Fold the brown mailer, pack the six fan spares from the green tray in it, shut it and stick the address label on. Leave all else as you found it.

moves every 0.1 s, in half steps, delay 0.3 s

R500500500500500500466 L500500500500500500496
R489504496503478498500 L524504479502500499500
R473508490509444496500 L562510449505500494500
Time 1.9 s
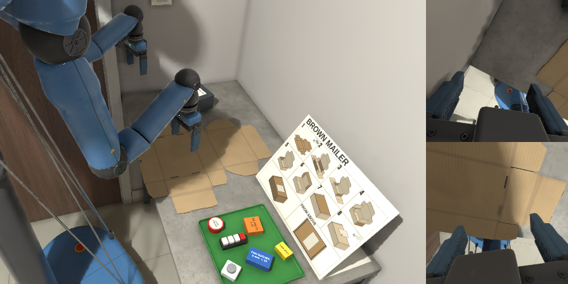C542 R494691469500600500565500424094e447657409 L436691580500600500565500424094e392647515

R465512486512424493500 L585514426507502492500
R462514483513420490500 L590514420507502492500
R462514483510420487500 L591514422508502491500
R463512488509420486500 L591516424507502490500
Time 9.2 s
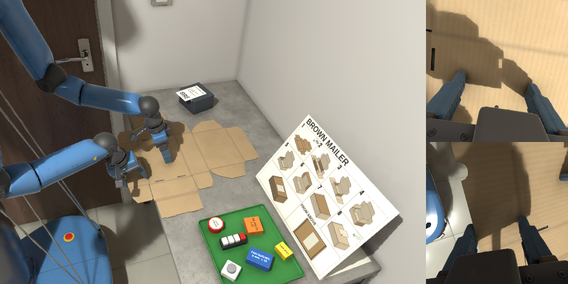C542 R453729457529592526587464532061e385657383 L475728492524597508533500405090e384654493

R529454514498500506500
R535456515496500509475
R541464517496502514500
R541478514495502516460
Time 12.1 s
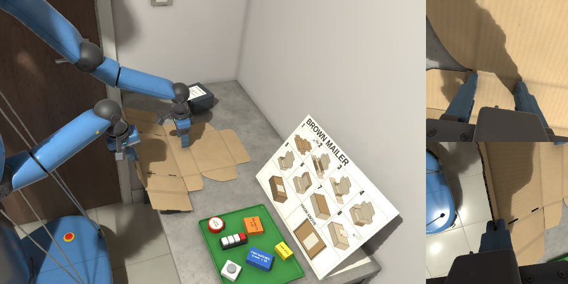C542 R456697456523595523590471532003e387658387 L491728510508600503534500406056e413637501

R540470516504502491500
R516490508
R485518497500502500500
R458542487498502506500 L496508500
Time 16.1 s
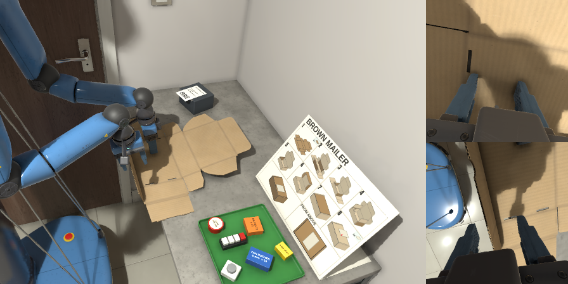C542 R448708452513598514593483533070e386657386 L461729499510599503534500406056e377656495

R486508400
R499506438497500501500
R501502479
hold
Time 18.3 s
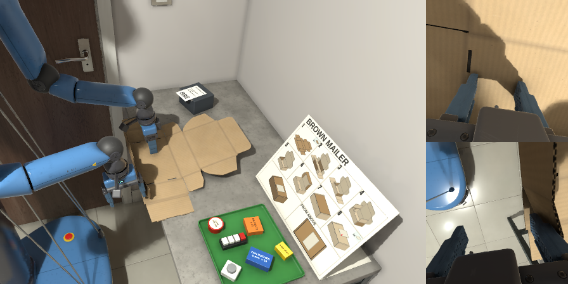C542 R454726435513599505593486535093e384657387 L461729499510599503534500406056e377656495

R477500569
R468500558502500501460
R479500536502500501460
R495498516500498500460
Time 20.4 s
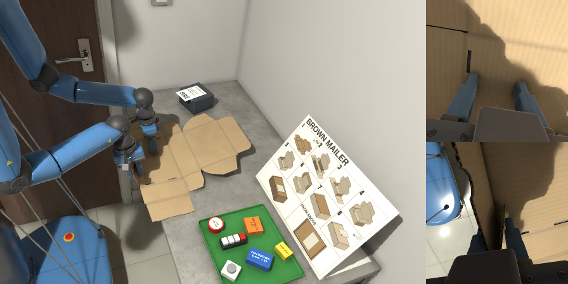C542 R453725458516598506592482535031e393658393 L461729500510599503534500406056e377656495

R502500501500500500509
hold
hold
hold
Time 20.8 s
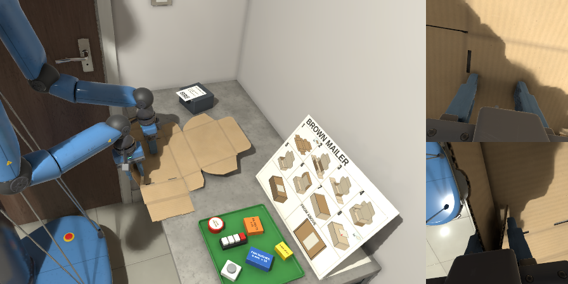C542 R453725458517598506592482535028e393658393 L461729500510599503534500406056e377656495

R502496501499500502512
R499462497
R497428493
R494414491
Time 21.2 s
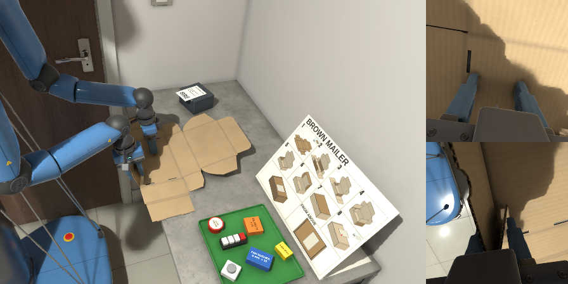C542 R453724458516598506592482535037e393658393 L461729500510599503534500406056e377656495

R494418491
R498450496
hold
R503500502
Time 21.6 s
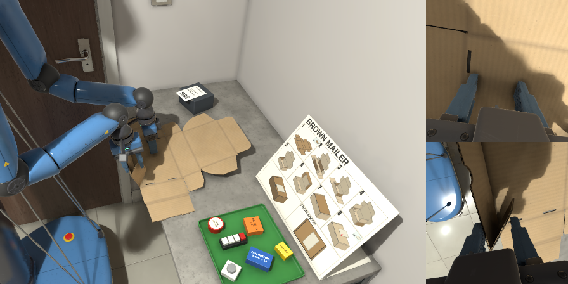C542 R452709456516598506592482535040e392658391 L461729500510599503534500406056e377656495

hold
hold
hold
hold
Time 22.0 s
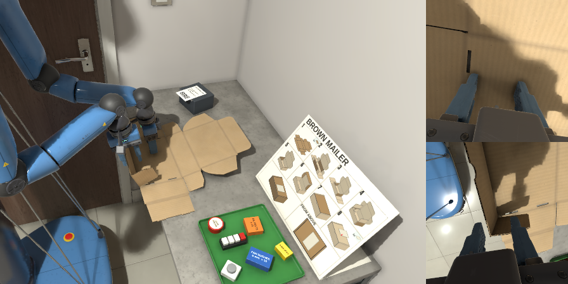C542 R452705456516599506592483535040e392658391 L461729500510599503534500406056e377656495

R551500490500500500520
R602498482
R620496480
R617498480500504500500
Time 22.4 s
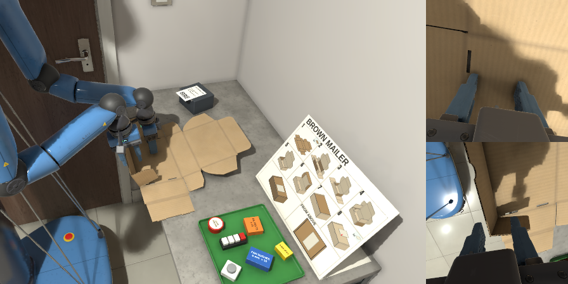C542 R453705456516599506592483535040e393658393 L461729500510599503534500406056e377656495

R612502484507524504500
R605506492513548509500
R587512498517568514500
R567516507521582518500
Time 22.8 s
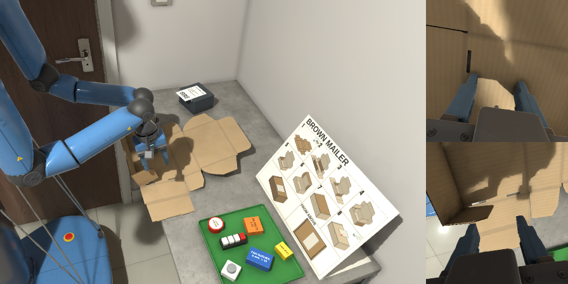C542 R478704451515599507594483531060e407657402 L461729500510599503534500406056e377656495

R550516511521586523500
R545516512520586525500
R543518511517586525500
R540524512515586529500
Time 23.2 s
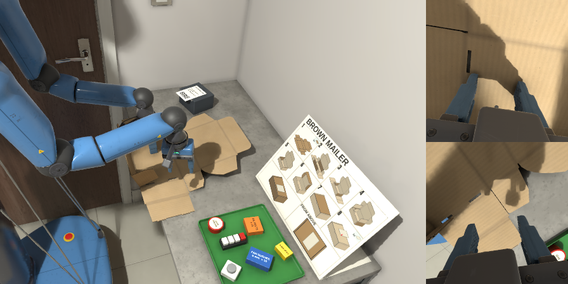C542 R495707451509599515597495476060e421653407 L461729500510599503534500406056e377656495

R538538510514582530500
R536554511512574526500
R521572511506544516500
R506576509501514506500
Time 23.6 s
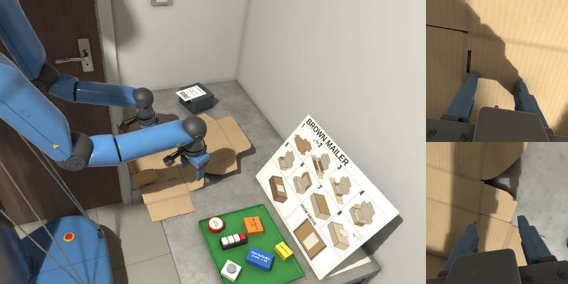C542 R504712453501597524560519423060e432648409 L461729500510599503534500406056e377656495

R496548514
R493516519
R495502516
R495496508
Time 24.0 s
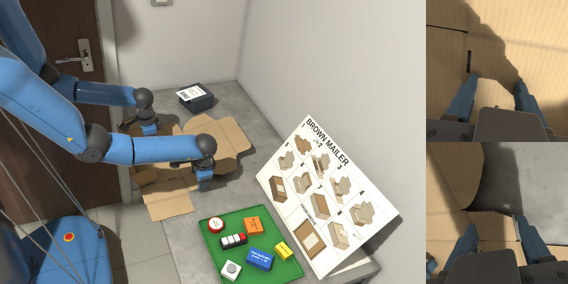C542 R507726455497596528534528410060e439644412 L461729500510599503534500406056e377656495

R491480511502500501500
R483462515502500501495
R477454525497500498500
R472456537492500497484
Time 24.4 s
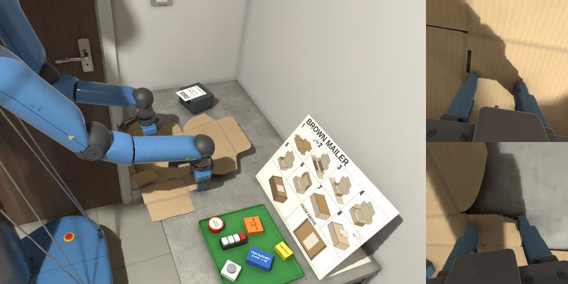C542 R507726457498596528535527410062e437645412 L461729500510599503534500406056e377656495

R471466545486500496500
R471478553482498495488
R476492556478498493500
R480506556478500490486
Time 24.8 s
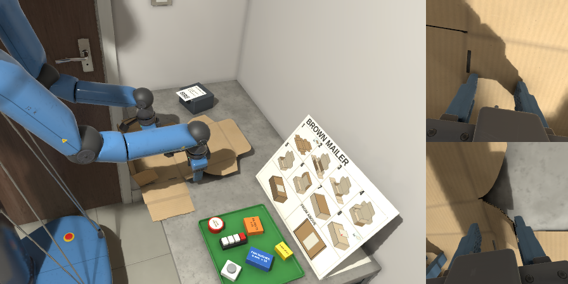C542 R502715462501597523535521409046e431648414 L461729500510599504534500406056e377656495

R485522552483500494500
R492534545488500497489
R501540532
R504542519
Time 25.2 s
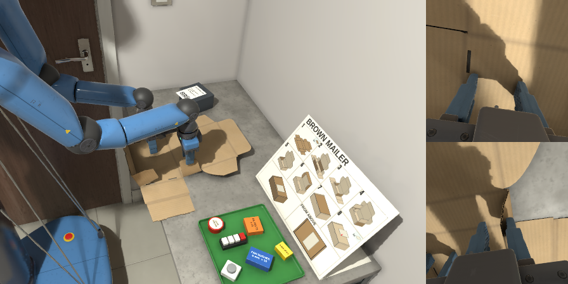C542 R496715474507600507536504407020e431645423 L461729500510599503534500406056e377656495

R502536511
R502522504
R500488493502500501507
R497456482
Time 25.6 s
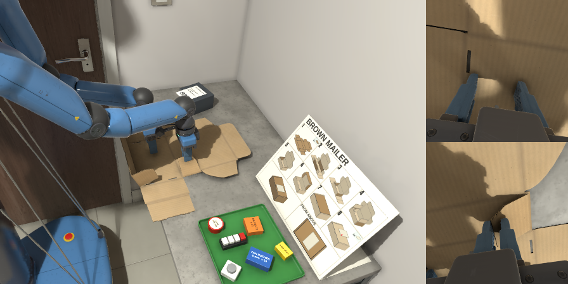C542 R496723480508600503536500407013e435640429 L461729500510599503534500406056e377656495

R499438461500500500500
R505426444500500500500
R509428437507500504500
R510440440512500508500
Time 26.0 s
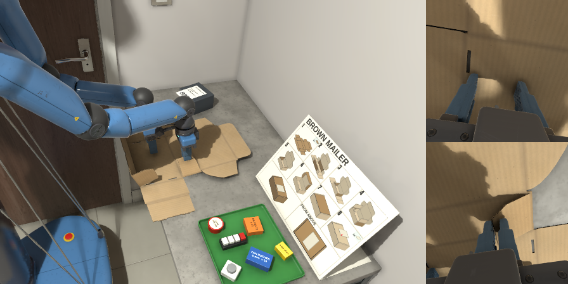C542 R496717478508600504536501407010e430645424 L461729500510599503534500406056e377656495

R508466462
R503490488502500501500
R503500499
hold
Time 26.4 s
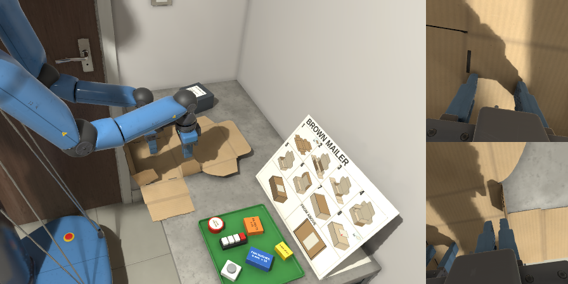C542 R497703465505599509536507407011e427649416 L461729500510599503534500406056e377656495

hold
hold
R468504468505500492490
R435506435511502483500
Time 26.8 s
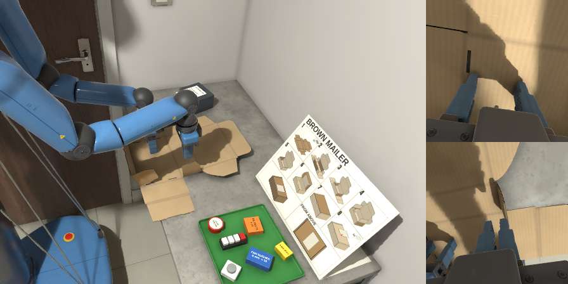C542 R497703465506599509536507407011e427649416 L461729500510599503534500406056e377656495

R421506423510502480500
R421504423510502480500
R423510424511502479500
R422516429511502479500
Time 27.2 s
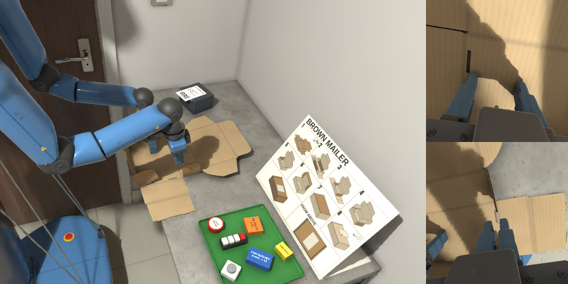C542 R485703454516598515536509407001e409656403 L461729500510599503534500406056e377656495

R426534438511502476500
R430554450511502472500
R439574466511502472500
R454590480511504472500
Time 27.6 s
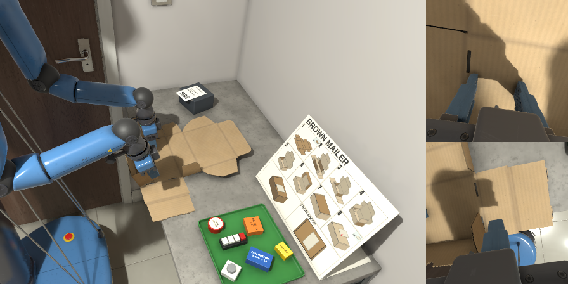C542 R468707438533592523536510407000e379657386 L461729500510599503534500406056e377656495

R484600495511504472500
R513602509511502476500
R540576519508502484500
R551542521505502492500
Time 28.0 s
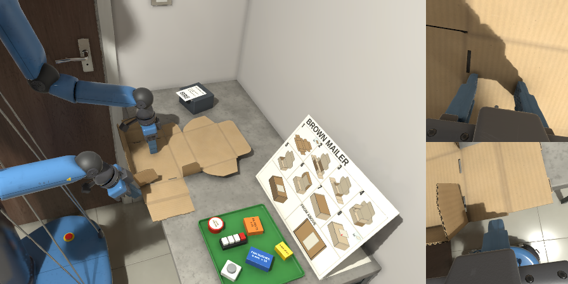C542 R458726433552580529536510407000e365651375 L461729500511599504534500406056e377656495

R537498509507500497500
R517464499509500504500
R505442503515500510500
R502432515517498514500
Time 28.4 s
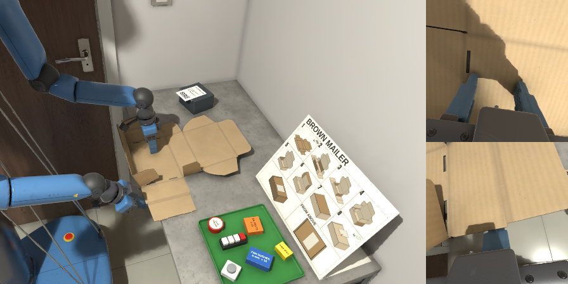C542 R466735436559574533536513408000e371654380 L461729500510599503534500406056e377656495

R495434534520498513500 L493520500
R491440551521500509500
R486456562518500509500
R484474561513498509500
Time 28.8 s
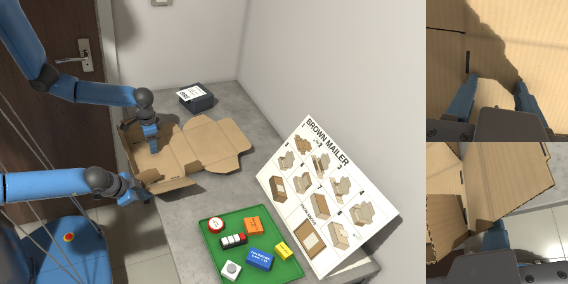C542 R466723439552574543535527410000e367653381 L462729499511599503535499406056e377656495

R492486542
R500494514503498502500
R504500472492498505500
R500500433482494510500
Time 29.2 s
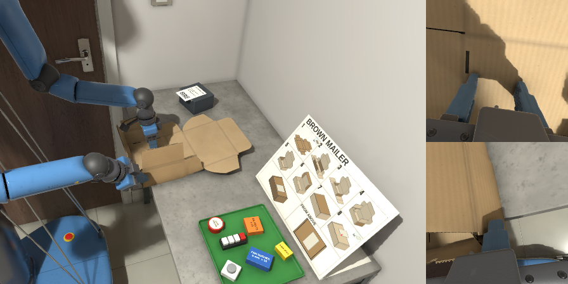C542 R462717449548573549534536413000e370653378 L462729500511599503534500406055e377656495

R483484437472490518500
R474460462462490526540
R488454507459494526540
R509458549462496523540
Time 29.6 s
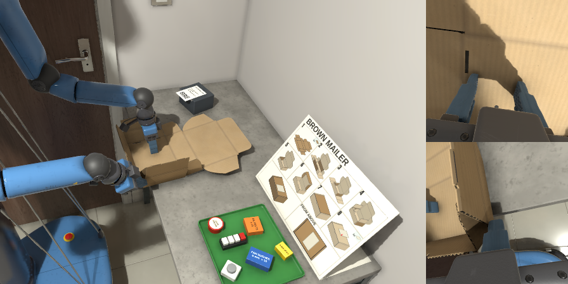C542 R461715439540582542536528411000e366653381 L462729500511599504534500406055e377656495

R527464579466496519540
R538474596470498517536
R544494602476498518500
R544520595483498520500
